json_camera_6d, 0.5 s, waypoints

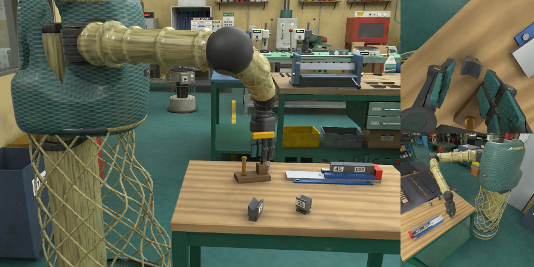R 230 77 1452, 0 96 29, 50 25 -83, 48. Base. Camera 563, -1 -96 -29
{"arm": {"position": [0.230, 0.077, 1.452], "rotation": [0.867, -0.148, 0.475, 0.498, 0.252, -0.830], "gripper": 0.048}, "base": [0.000, 0.000, 0.000]}

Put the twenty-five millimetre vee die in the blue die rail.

{"arm": {"position": [0.230, 0.103, 1.460], "rotation": [0.865, -0.149, 0.479, 0.502, 0.247, -0.829], "gripper": 0.048}, "base": [0.000, 0.000, 0.000]}
